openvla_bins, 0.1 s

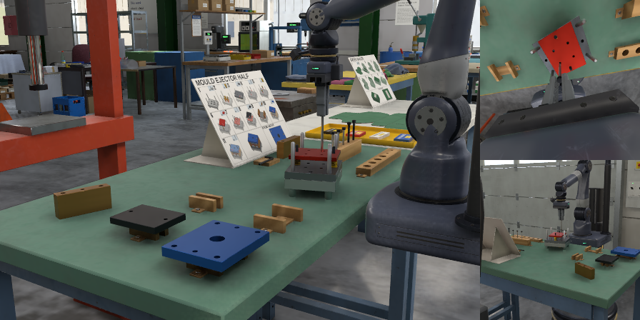R 204 -121 1307, 2 97 23, 45 -21 87, 10. Base. Camera 1252, -1 -97 -23

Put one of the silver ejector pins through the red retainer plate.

128 129 128 129 127 129 1 128 128 128
